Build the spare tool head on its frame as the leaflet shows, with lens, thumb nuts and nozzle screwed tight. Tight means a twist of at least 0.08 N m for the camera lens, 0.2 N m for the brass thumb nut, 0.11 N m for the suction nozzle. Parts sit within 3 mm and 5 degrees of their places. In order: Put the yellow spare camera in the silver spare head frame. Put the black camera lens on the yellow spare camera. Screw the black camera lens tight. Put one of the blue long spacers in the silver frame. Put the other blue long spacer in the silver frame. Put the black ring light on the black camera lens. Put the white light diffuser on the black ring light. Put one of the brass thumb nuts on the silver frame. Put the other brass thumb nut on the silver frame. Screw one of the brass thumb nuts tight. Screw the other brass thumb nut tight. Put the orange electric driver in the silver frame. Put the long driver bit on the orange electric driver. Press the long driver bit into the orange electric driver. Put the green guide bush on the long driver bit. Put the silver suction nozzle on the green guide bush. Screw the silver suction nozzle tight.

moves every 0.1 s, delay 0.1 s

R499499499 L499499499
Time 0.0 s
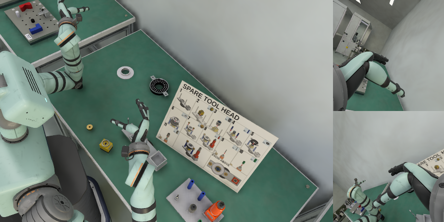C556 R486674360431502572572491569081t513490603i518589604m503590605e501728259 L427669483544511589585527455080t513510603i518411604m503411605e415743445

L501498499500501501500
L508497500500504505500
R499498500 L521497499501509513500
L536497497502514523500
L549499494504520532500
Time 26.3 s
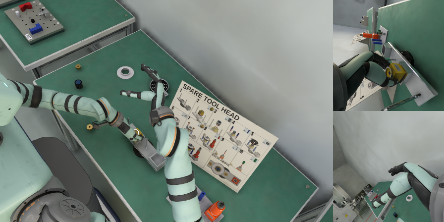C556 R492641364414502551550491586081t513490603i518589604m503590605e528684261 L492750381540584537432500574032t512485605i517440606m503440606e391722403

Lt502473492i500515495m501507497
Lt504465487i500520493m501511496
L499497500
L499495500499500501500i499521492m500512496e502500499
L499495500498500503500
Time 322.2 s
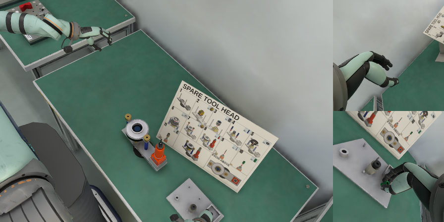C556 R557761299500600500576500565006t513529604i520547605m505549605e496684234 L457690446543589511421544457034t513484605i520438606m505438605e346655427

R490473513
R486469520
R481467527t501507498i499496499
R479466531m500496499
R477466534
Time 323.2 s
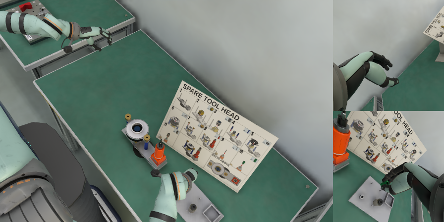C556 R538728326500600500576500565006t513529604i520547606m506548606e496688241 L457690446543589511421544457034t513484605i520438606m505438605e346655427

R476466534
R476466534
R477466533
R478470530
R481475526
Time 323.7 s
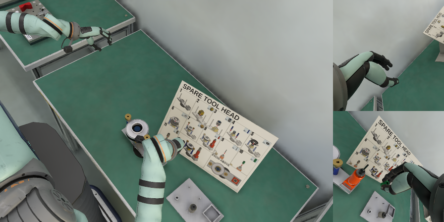C556 R524710345500600500576500565006t513529604i520547606m506548606e499693261 L457690446543589511421543457034t513484605i520438606m505438605e346655427

R484482521
R487491516
R492498510
R497504504
R499504501
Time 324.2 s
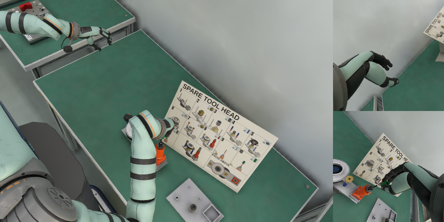C556 R516703356500600500576500565006t513529604i520547606m506548606e498695276 L457690447543589511421544457034t513484605i520438606m505438605e346655427

R500502499
hold
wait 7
R500499498
hold
R500498498
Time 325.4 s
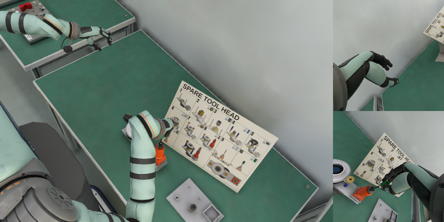C556 R516704357500600500576500565006t513529604i520547606m506548606e498695276 L457690447543589511421544457034t513484605i520438606m505438605e346655427

hold
Rt502507499m499496498
hold
R499501498
R499504498
R499505498
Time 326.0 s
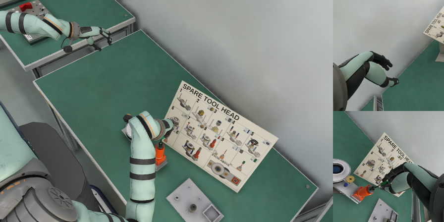C556 R516705357500600500576500565006t513529605i520547606m505548605e497695275 L457690447543589511421544457034t513484605i520438606m505438605e346655427

R499504498
R499504498
R499505499
R500504499
R500504499t500507497
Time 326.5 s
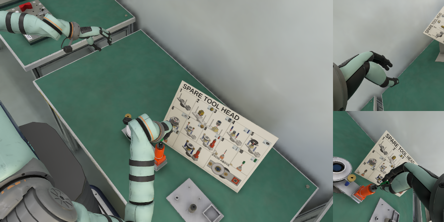C556 R516708357500600500576500565006t514529605i520547606m505548605e497695274 L457690446543589511421544457034t513484605i520438606m505438605e346655427

R500504499
R500504499
R500504498
R500503498
R499503499
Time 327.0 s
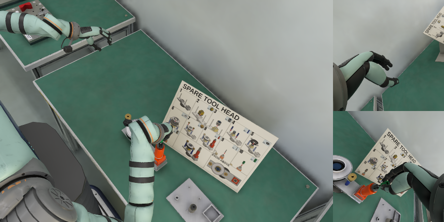C556 R516711357500600500576500565006t513529604i520547606m505548605e497696273 L457690447543589511421544457034t513484605i520438606m505438605e346655427

R499504499
R500505499
R500504499
R500504498
R500504498
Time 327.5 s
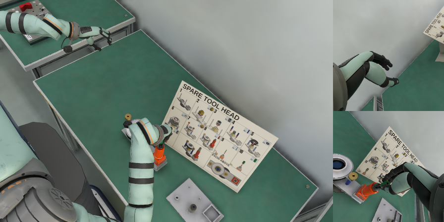C556 R516714357500600500576500565006t513529604i520547606m505548605e496696272 L457690447543589511421544457034t513484605i520438606m505438605e346655427

R499504499
R499503499
R500504499t499506498
R500504499
R500502498
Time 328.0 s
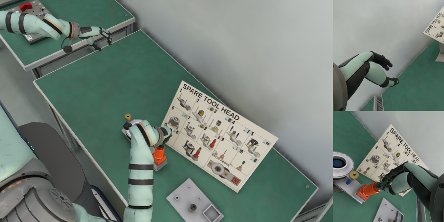C556 R516717357500600500576500565006t513529604i520547606m505548605e496696271 L457690447543589511421544457034t513484605i520438606m505438605e346655427

R500501498
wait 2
Rm500497499
Rt500503499i500498499m500499499
R500498498t500499500i500501500m500501500
hold
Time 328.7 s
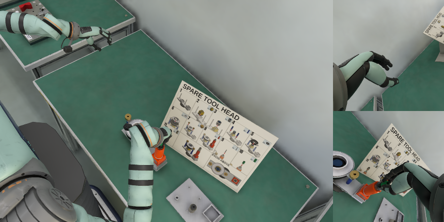C556 R516717357500600500576500565006t512529604i520547606m505548605e496696270 L457690447543589511421544457034t513484605i520438606m505438605e346655427

Rt500498500i500502500m500502500
Rt500498500i500502500m500502500
Rt500497500i500504500m500504500
Rt500494500i499510499m500507500
Rt500496500i499508499
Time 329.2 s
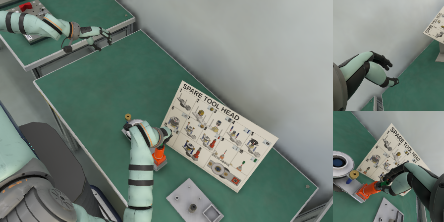C556 R516717357500600500576500565012t512526604i521550606m505551605e496696270 L457690447543589511421544457034t513484605i520438606m505438605e346655427

Ri500505500
hold
Ri500499500
R499498499
R499495499
R500491499m501500500e504498502
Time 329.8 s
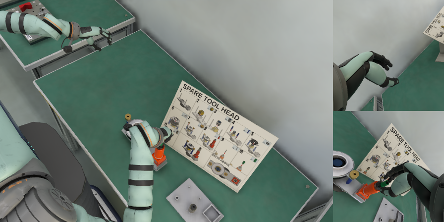C556 R516717357500600500576500565022t512522604i520557605m505557605e496696270 L457690447543589511421544457034t513484605i520438606m505438605e346655427

R500485499e505497504
R500479499
R500479499
R500484499
R499490498
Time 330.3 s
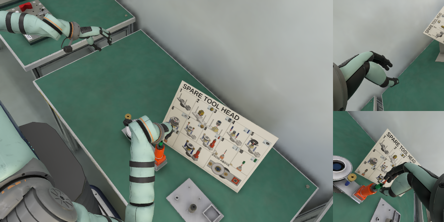C556 R516709357500600500576500565022t512522604i520556605m506557605e497695273 L457690447543589511421544457034t513484605i520438606m505438605e346655427

hold
hold
R500498499t501499500i500501500m500501500
R501494498t501494500i500506500m500506500
R502489496501500499500
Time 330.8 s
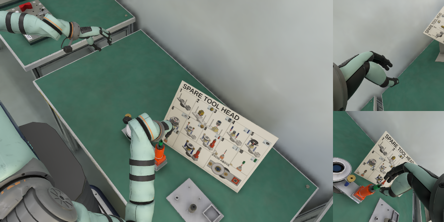C556 R516707357500600500576500565023t512522604i520557605m506557605e497695274 L457690446543589511421544457034t513484605i520438606m505438605e346655427

R506487489504499496500t500495500
R511488481506498493500
R516494473509497490500
R520501466511496488500
R523506462511495488500
